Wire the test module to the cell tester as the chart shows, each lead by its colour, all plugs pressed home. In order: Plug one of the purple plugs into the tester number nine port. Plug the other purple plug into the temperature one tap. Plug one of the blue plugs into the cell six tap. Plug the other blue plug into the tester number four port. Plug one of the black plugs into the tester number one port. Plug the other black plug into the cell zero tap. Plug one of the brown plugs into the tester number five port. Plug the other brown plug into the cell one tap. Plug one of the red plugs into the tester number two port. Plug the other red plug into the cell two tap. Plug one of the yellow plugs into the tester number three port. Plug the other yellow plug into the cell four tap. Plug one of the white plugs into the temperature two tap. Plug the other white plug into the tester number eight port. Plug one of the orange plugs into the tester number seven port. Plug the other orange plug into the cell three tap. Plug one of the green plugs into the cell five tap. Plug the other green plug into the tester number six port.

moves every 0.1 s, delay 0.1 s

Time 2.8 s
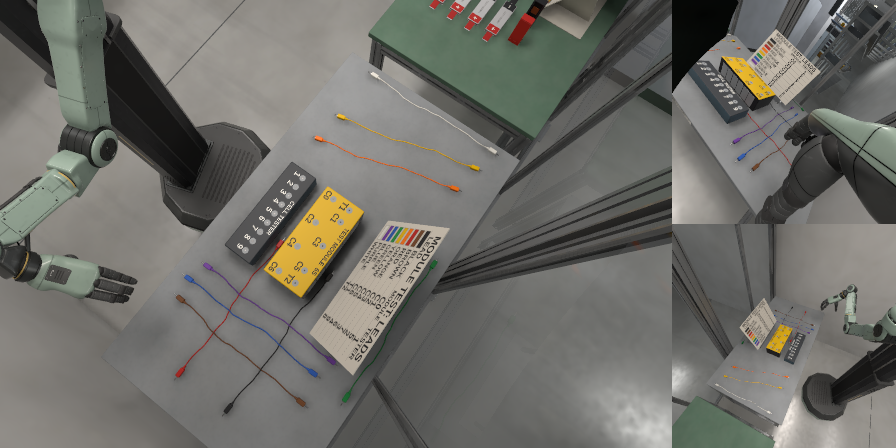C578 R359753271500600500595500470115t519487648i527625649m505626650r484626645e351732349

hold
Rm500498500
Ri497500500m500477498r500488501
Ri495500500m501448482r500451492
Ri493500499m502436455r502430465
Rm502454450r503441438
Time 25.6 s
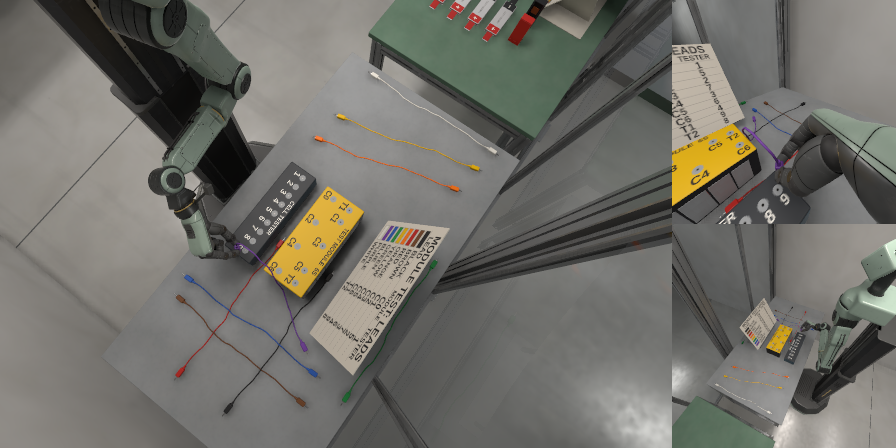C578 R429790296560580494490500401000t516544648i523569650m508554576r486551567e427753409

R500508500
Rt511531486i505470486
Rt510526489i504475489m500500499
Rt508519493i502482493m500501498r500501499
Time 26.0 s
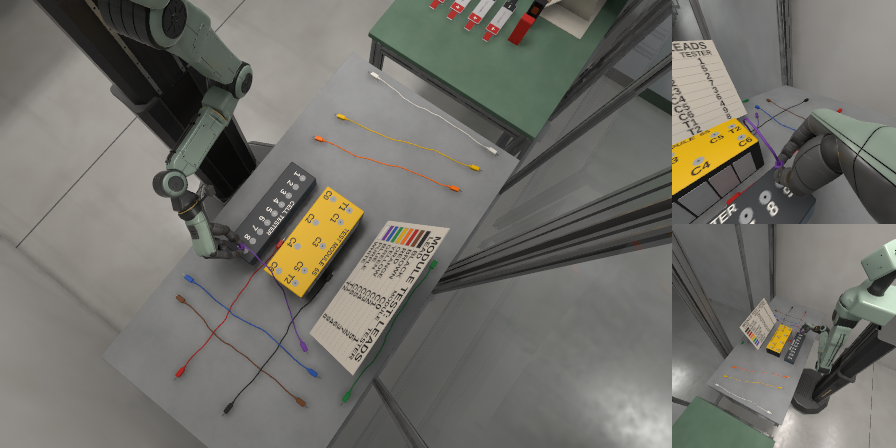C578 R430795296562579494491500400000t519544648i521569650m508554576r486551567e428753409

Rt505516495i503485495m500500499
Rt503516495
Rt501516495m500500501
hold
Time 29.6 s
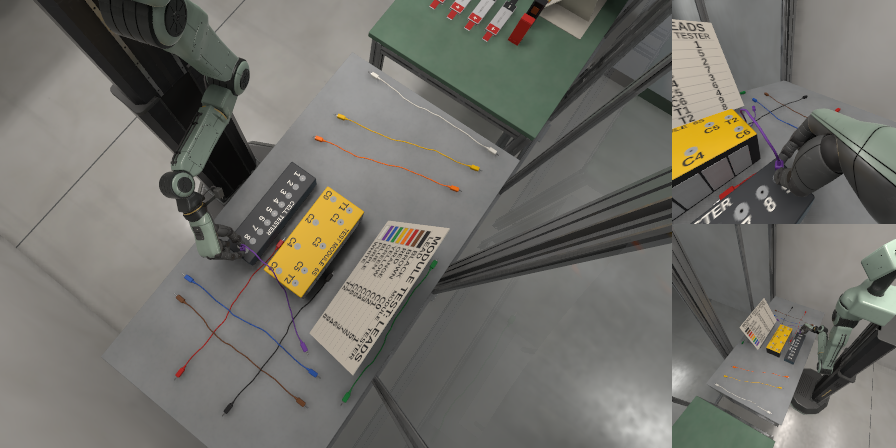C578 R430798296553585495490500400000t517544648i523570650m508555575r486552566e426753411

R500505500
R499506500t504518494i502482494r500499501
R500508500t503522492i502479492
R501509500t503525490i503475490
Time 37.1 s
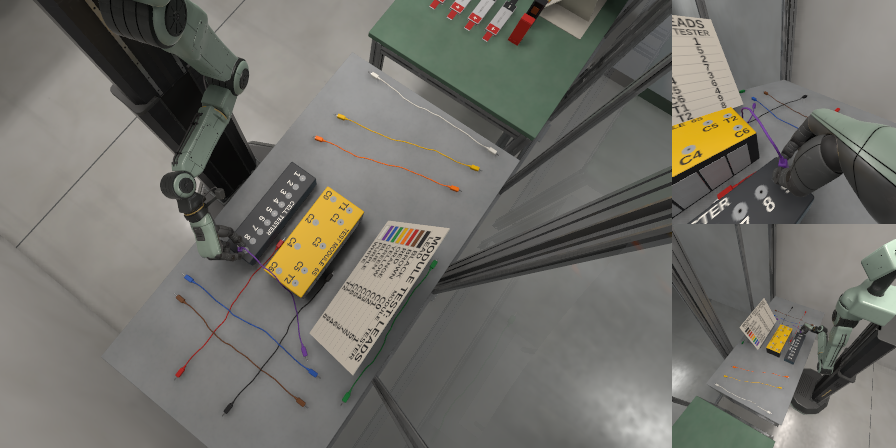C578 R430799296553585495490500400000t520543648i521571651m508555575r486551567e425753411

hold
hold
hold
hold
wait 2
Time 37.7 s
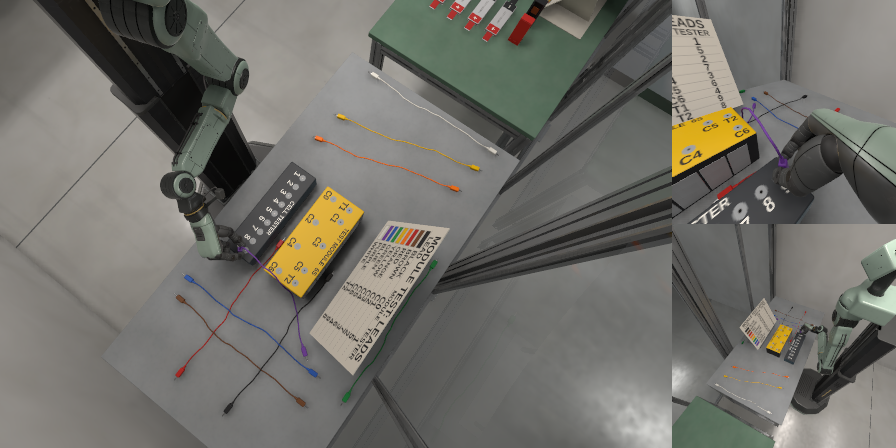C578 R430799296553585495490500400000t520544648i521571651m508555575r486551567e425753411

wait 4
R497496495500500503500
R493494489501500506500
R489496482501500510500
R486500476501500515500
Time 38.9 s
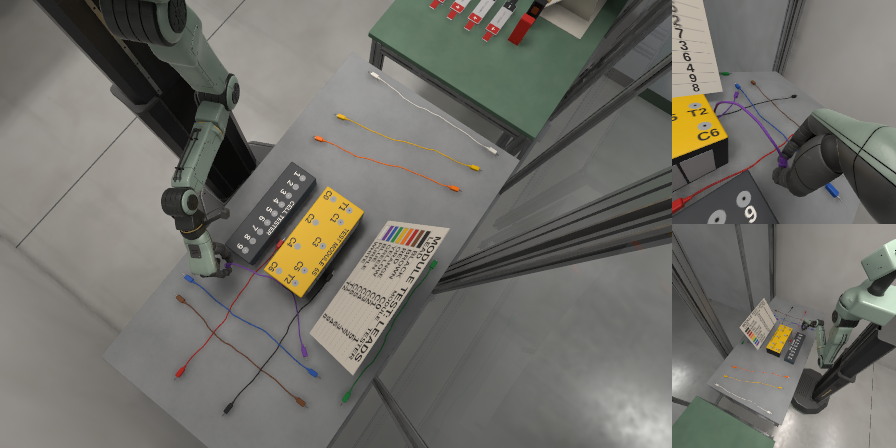C578 R421800282525597498490500400000t520544648i521571651m508555575r486551567e418756398

R484506474501500519500
R484506474501500519500
R485507475501501519500
R485508475501501519500
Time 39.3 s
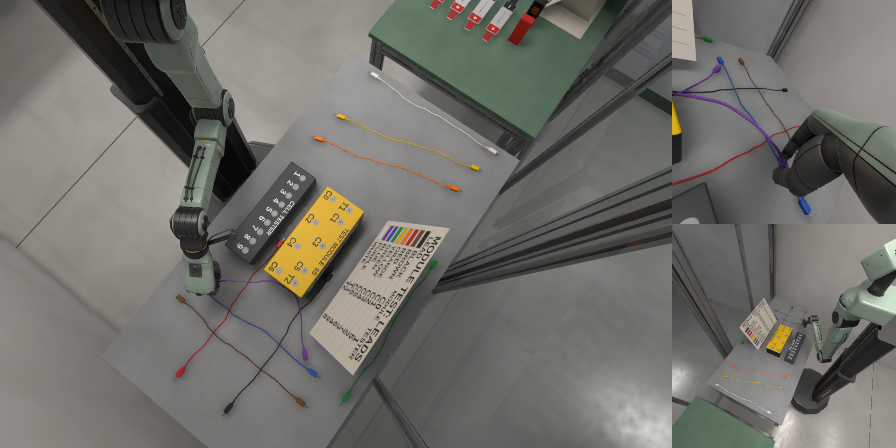C578 R412802271497600500490500400000t520544648i521571651m508555575r486551567e416758386

R484508475501501519500
R484508475502501519500
R485509475502501520500
R485510475501501520500
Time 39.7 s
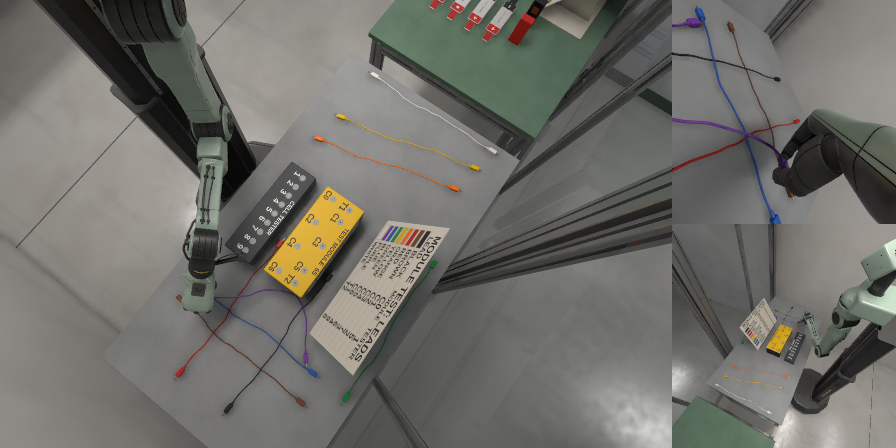C578 R404806259468595503489500401000t520544648i521571651m508555575r486551567e416758374

R484511475501501519500
R484512476501501518500
R485513476501501518500
R486514477501501518500
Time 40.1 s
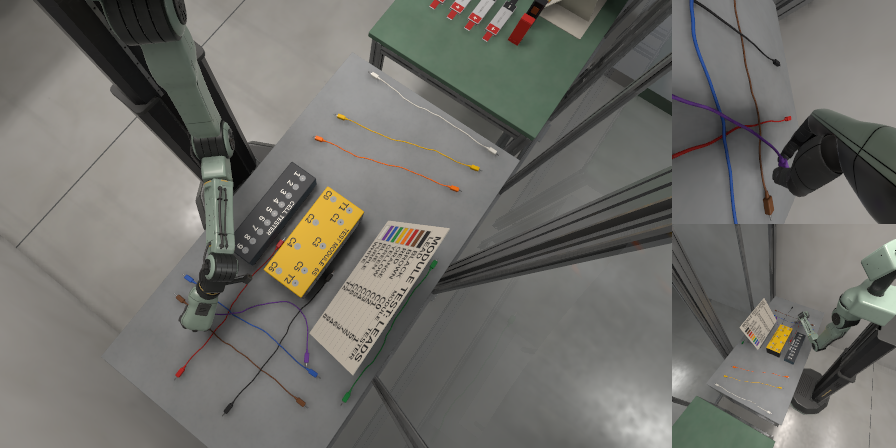C578 R396810248442582506487498401000t520544648i521571651m508555575r486551567e418756360

R488514479501501517500
R490515483501501514500
R492515489501500509500
R495514494500500504500
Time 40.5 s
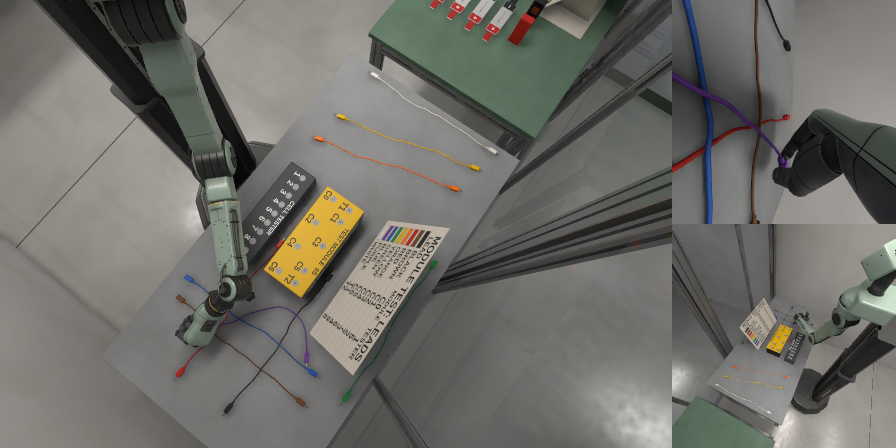C578 R390815239424564509485496401000t520544648i521571651m508555575r486551567e421752345

R497509498
hold
hold
hold
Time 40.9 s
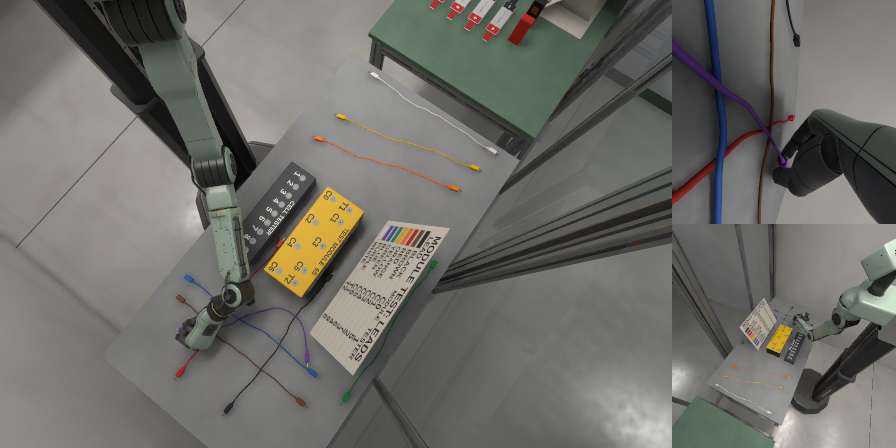C578 R388819237421561509485496401000t520544648i521571651m508555575r486551567e422750341

R500501500
Rt502506498i501493498
Rt500501500i500499500
Rt500499500i500501500
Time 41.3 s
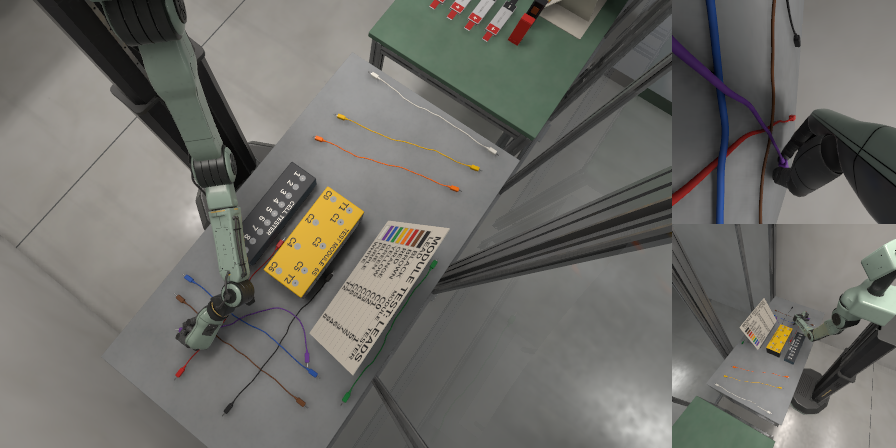C578 R388819237422561509485496401000t520544648i521571651m508555575r486551567e422750341

hold
Rt500499500i500501500
Rt500499500
Rt500495500i499504500
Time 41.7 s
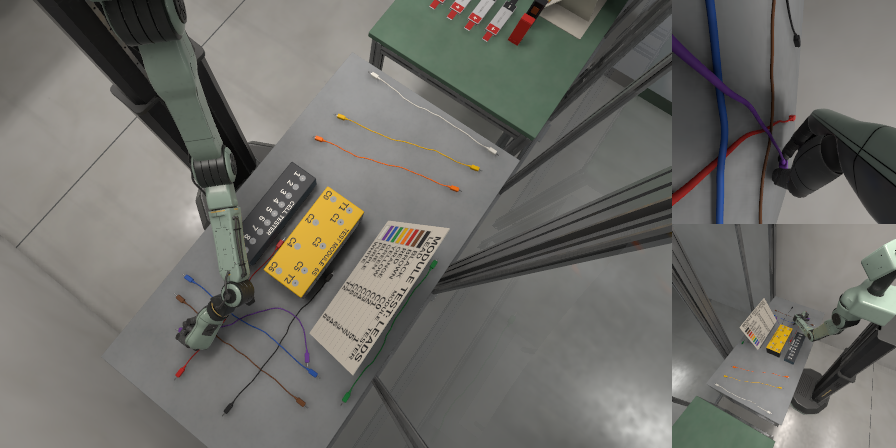C578 R388819237422561509485496401003t520542648i521573651m508555576r486551567e422750341

Rt500490500i499509499m500498504r500498505
Rt500487500m500496506r500499506
Rt500489500i499504499m500499506r500499506
Rt501492500m500500504r500499507
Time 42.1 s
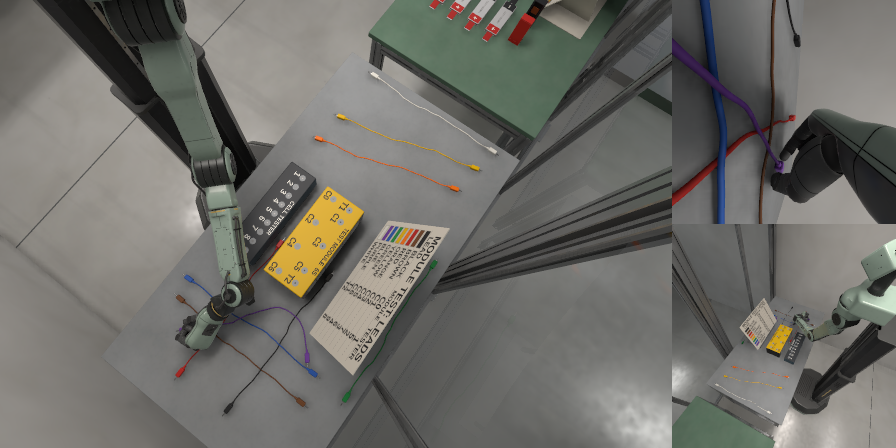C578 R388819237422561509485496401016t519531648i520581650m508551580r486550572e422750341

Ri500499500m500500503
Rm500500503r500499504
Rt501500501
R500497500t501501501m500500503r500500501
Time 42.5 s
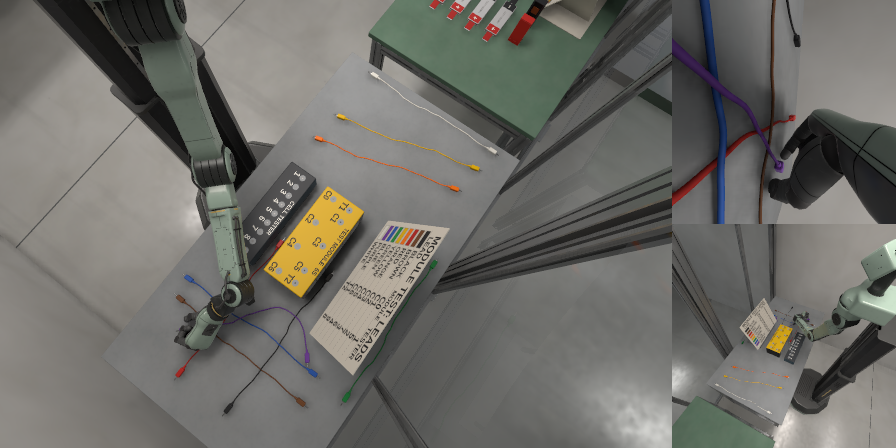C578 R388819237422561509485496401021t519526648i520581650m508552584r487549578e422750341

R500490500t501502501r500500501
R500485500t500504500m499500503
R500485500t500504500m499500503
R500490501
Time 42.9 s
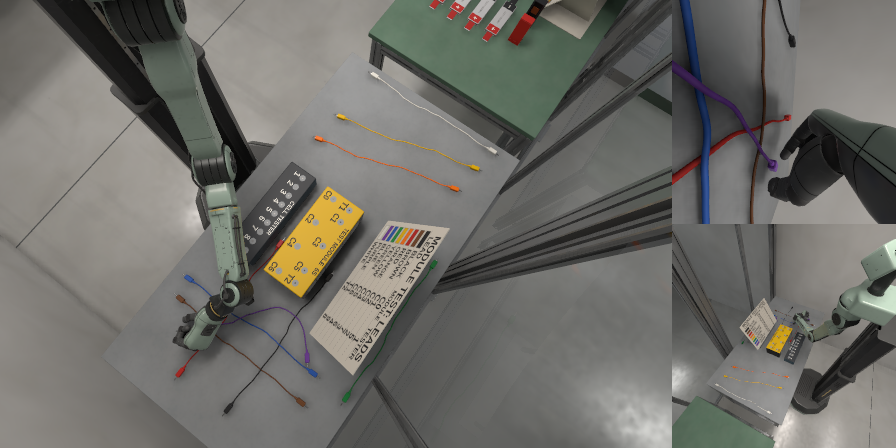C578 R388814237422562509486496401018t520529649i520581650m508552587r487548580e421751343

R500495500t500502500m500501502
R500499500
hold
hold
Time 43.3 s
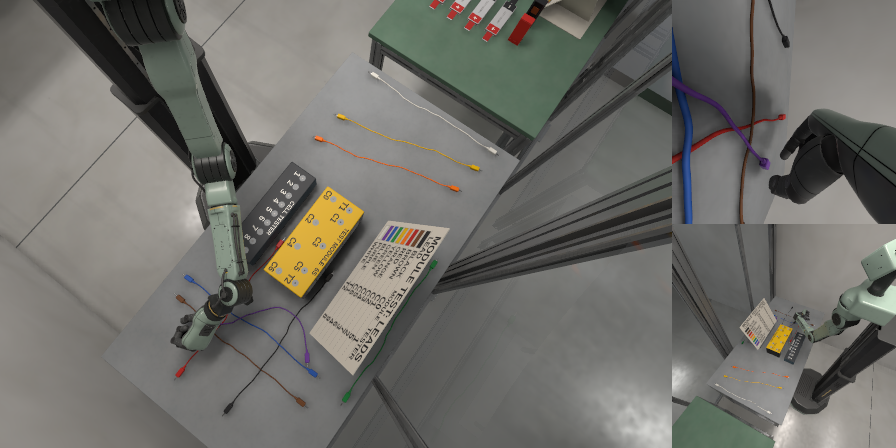C578 R388812237422561509485496401016t520531649i520581650m508552590r487548580e421751344

R500500500500497500500
R501499500500494500500
R502499502500491500500
R502500502500489500500
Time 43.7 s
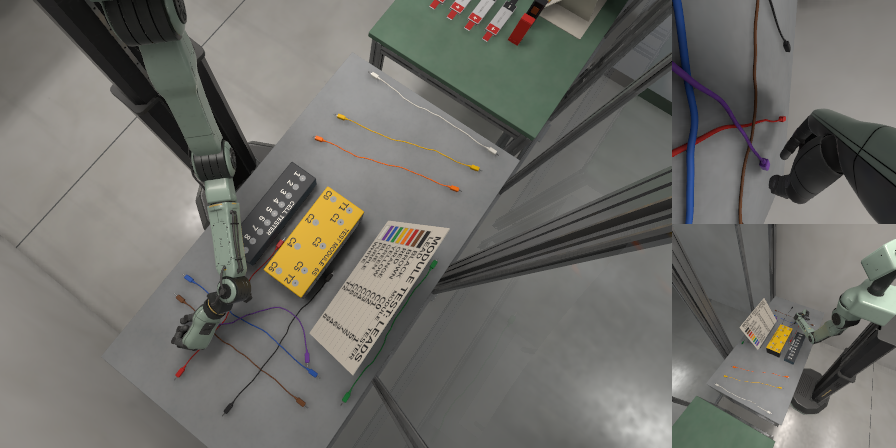C578 R389812237421562503494496400016t520531649i520581650m508552590r487548580e420753348

R502501502500489500500
R502501501500489500500
R501501501500491500500
R500501501500494500500
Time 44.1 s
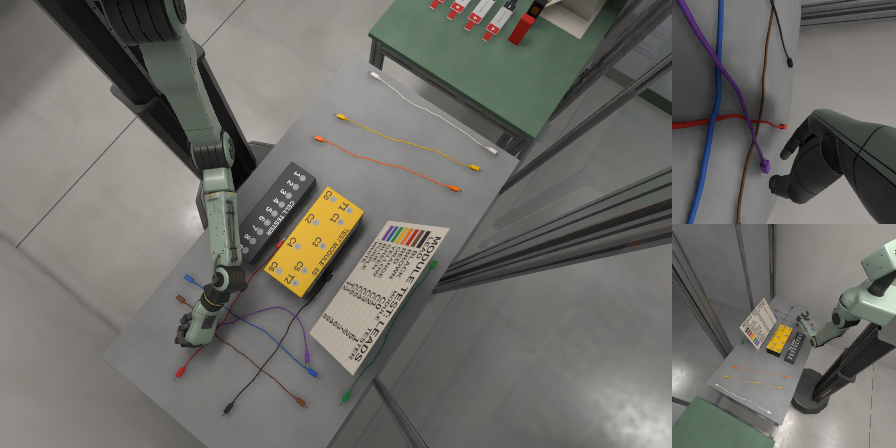C578 R389813237422562490510497401016t520531649i520581650m508552590r487548580e418755355

hold
hold
hold
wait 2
R500508500500501500500
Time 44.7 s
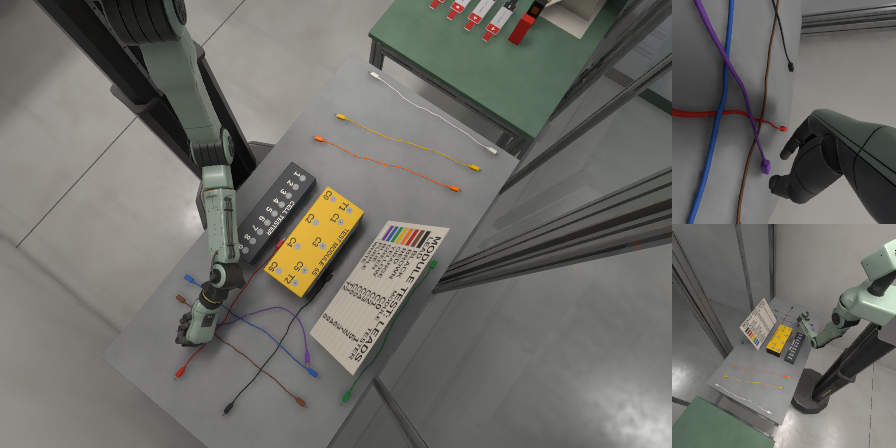C578 R389813237422561488512496401016t520531649i520581650m508552590r487548580e418755356

R500515499500503500500
R500515499
R500513500
R500508500
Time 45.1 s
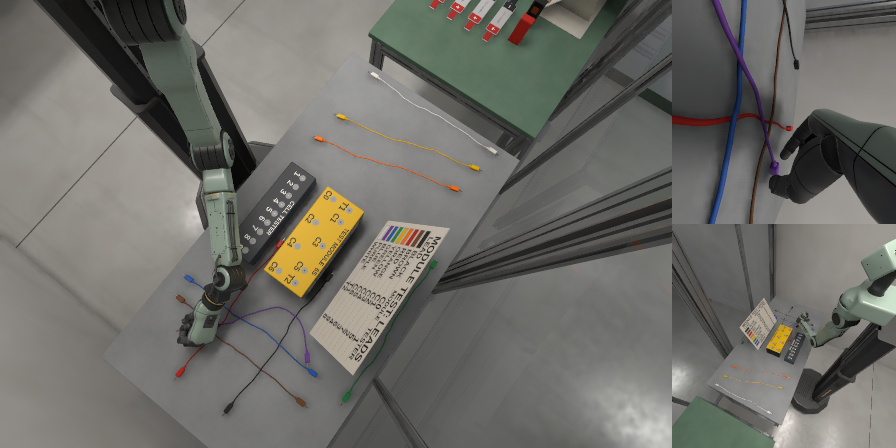C578 R389818237422561491509496400016t520531649i520581650m508552590r487548580e419754354

hold
hold
hold
Rt502504500i500497500
Rt502505500i500495500
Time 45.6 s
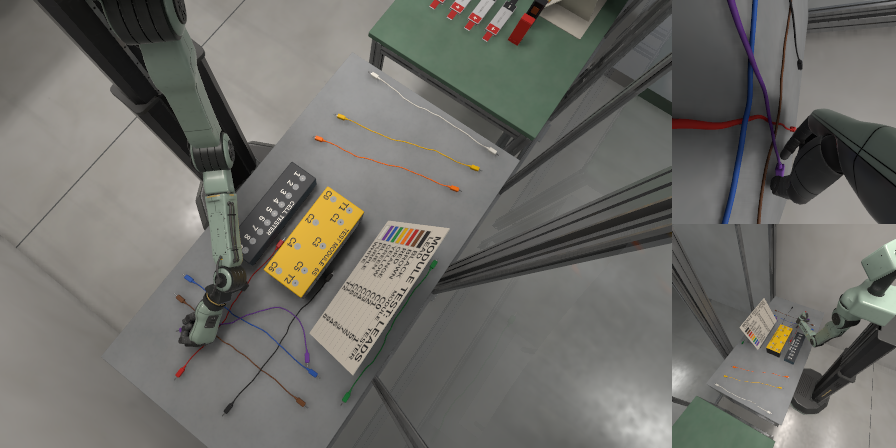C578 R389819236422561491509497400016t517531649i520581650m508552590r487548580e419754353

Rt502506500
Rt502505500i501494500
Rt502505500i501494500
Rt502505500i501494500
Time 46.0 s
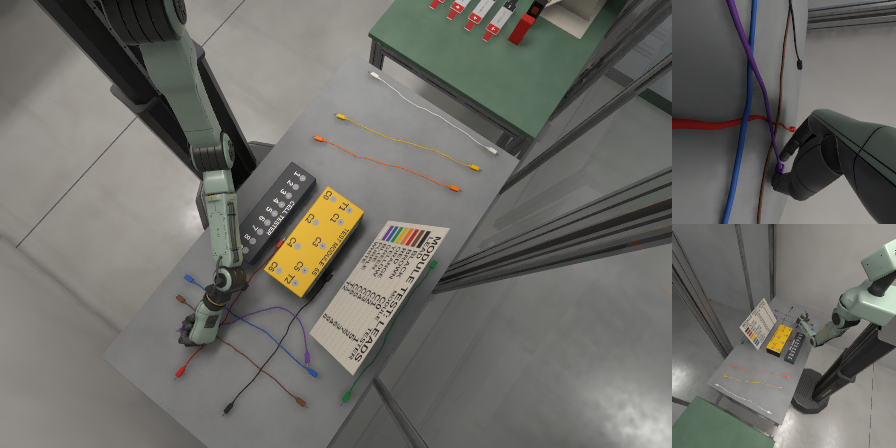C578 R389819236422561490509496401008t518537649i521576651m508552590r487548580e419754353

Rt501505500i501493500
Rt501505500i501492500
Rt501505500i501492499
Rt501501500i501494499
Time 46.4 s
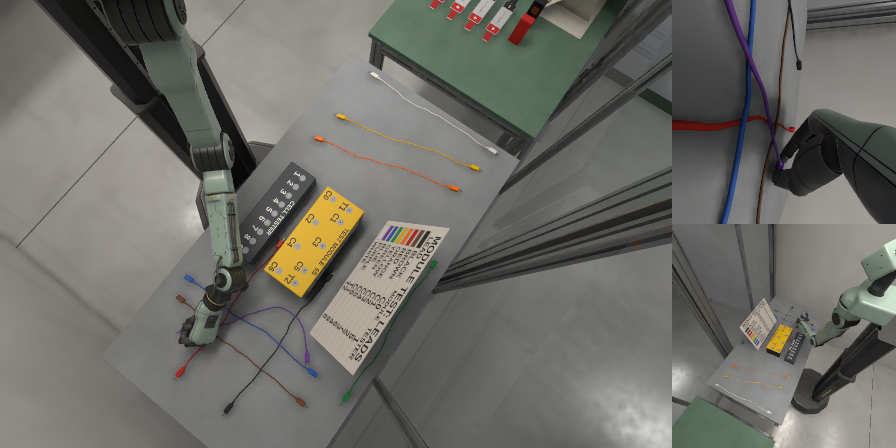C578 R389819236422561490510496401002t519541649i521572652m508552590r487548580e419754353

Rt502514495i503482493m500500498r500500498
Rt504527489i506470487m500499496r500500496
Rt505536483i508462480
Ri508463481m500500496r500500496
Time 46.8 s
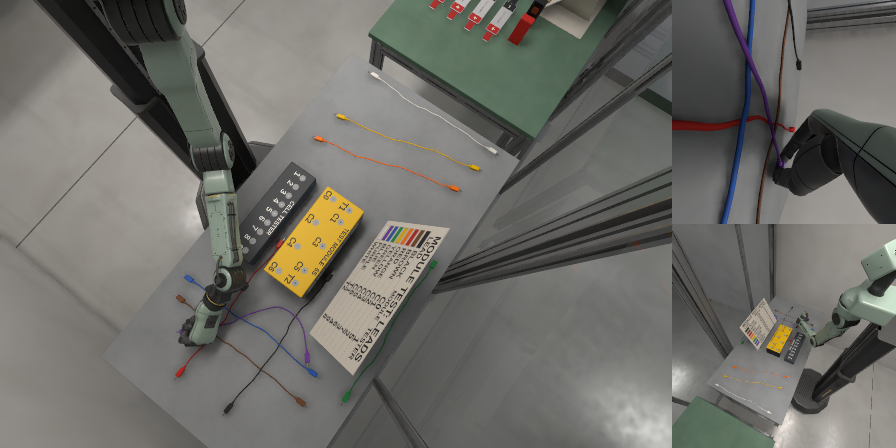C578 R389819236422561490510496401000t519544648i521570651m508552587r487549576e419754353

Ri508462481m500500496r500500497
Rt505534485m500500496r500500497
Rm500500496r500501497
hold
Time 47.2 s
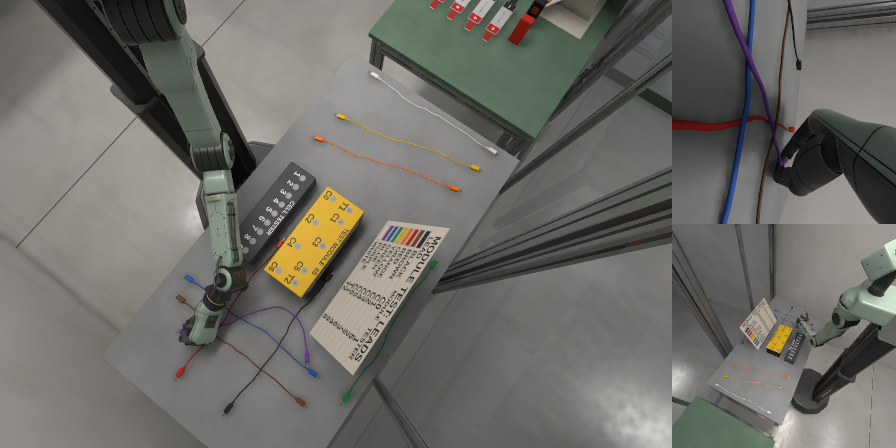C578 R389819236422561490510496401000t519544648i521570651m508552582r487549573e419754353

Rm500500496r500501497
R500497502500500499500
R499488502500500498500m500501497r500501497
R499475501500500495500t505531486i507465483m500501498
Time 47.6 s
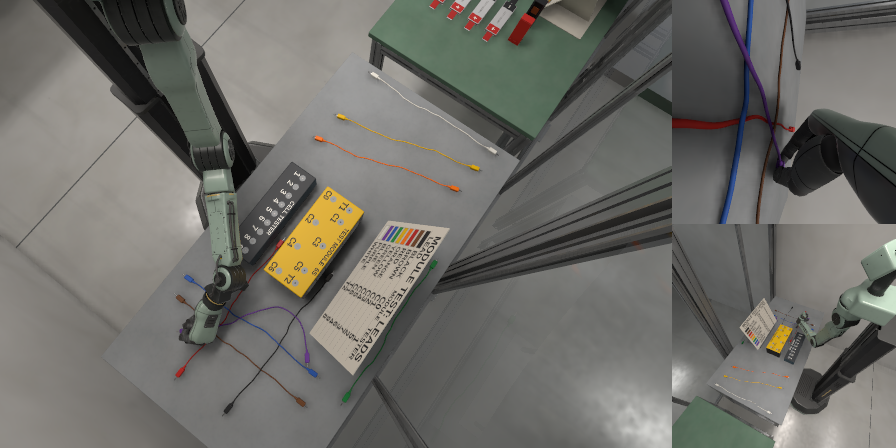C578 R389818237422562490510496401000t519544648i521570651m508552578r487550570e419754354

R499465501500500491500t504524491i505472488m500501497r500501498
R499460503500499487500t504522492i505474489m500501498r500502498
R501457505500499484500t504526490i505470487r500501499
R503457510501499483500t505529488i506467485
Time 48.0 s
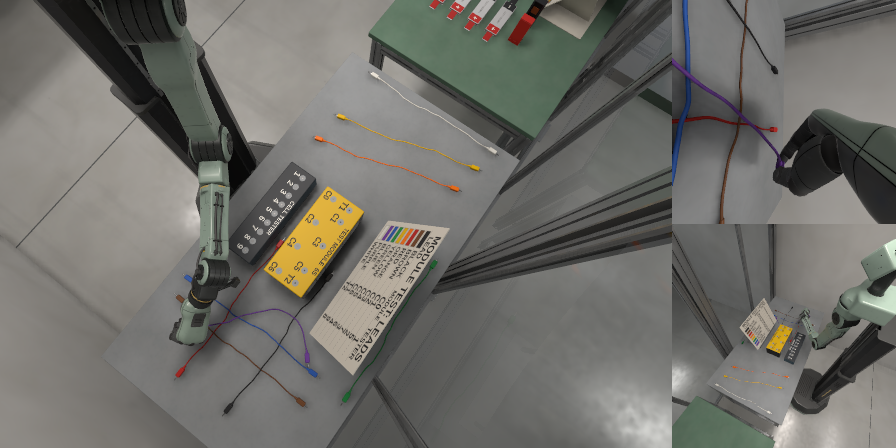C578 R390800238436576489510494401000t519543648i521570651m508554575r486552567e416756360

R505458514501499483500t505533485i507464482
R507461519501499482500t506534484i508463481
R509465523501499482500
R511468526501499482500
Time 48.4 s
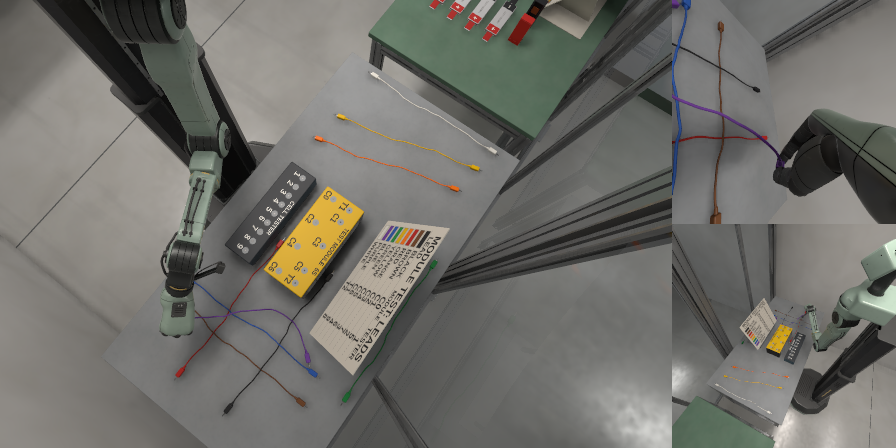C578 R393785245456589488510492401000t519544648i521569651m508554575r487552567e415757364

R512472528502499482500
R513474529503499482500
R513476530503499482500
R513478530503498482500
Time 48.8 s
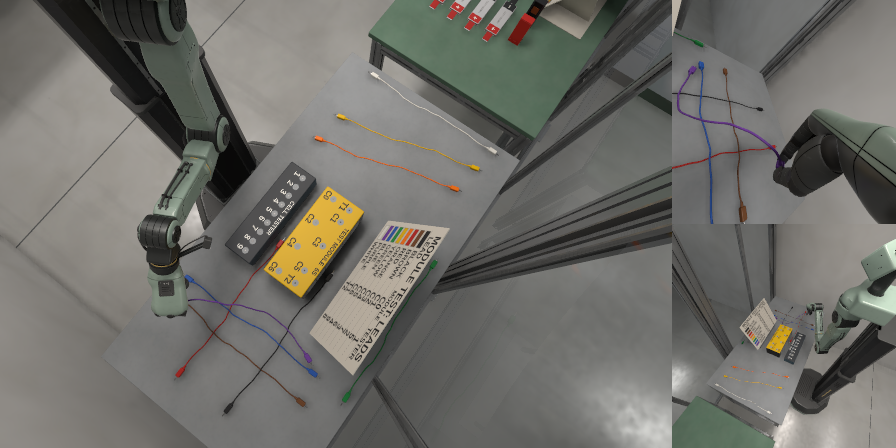C578 R400773257481598489511491401000t519544648i521569651m508554575r487552567e414757369

R514480530503498482500
R514482529504499483500
R513483527504499484500
R511486521503499487500
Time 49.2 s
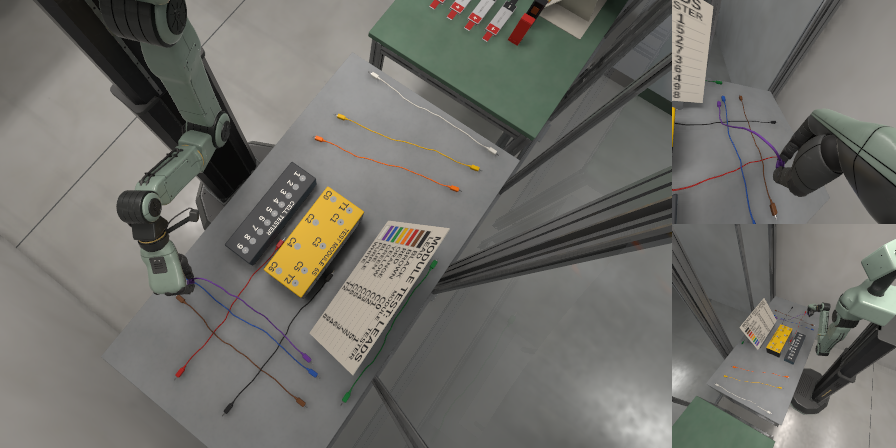C578 R407764271507599492511491401000t519544648i521570651m508554575r487552567e414758373

R508491515503500491500
R505495509502500494500
Rt506531487i507465483
R500500500501500499500t505528489i506468486
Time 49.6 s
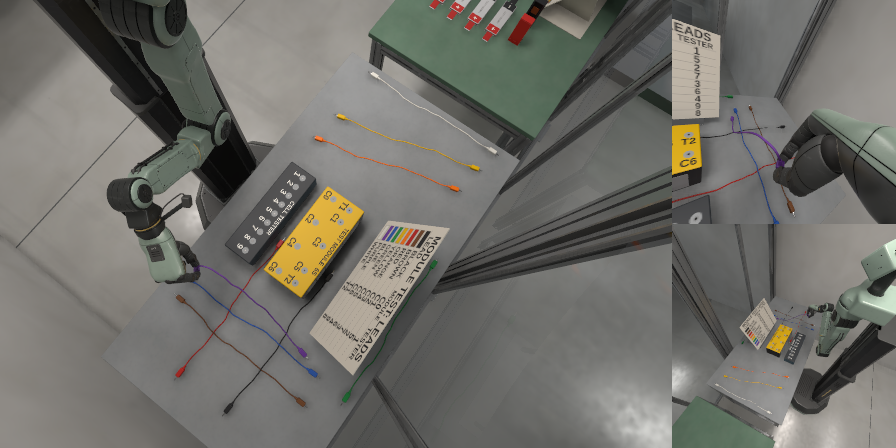C578 R411760277519598494511492401000t519544648i521570651m508554575r487552567e414758375

Rt504521493i505475490m500501499r500501499
Rt503515495i503481493
R500502500i499481492
R500506500t507515495i494481492m500499501r500499501e500506500
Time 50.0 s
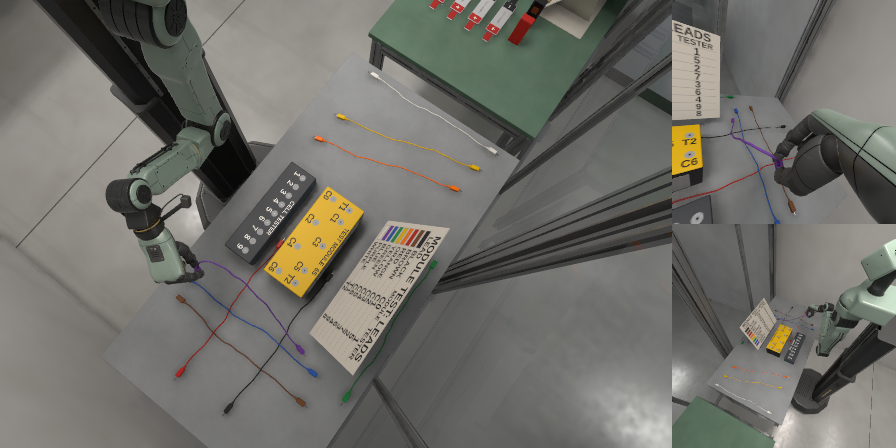C578 R411760276519598495511493401000t516544648i527568651m508555574r486553566e413758374

R500512501i500482493e500513500
R500517500e500518500
R500522500e501520502
R500526500e501521503
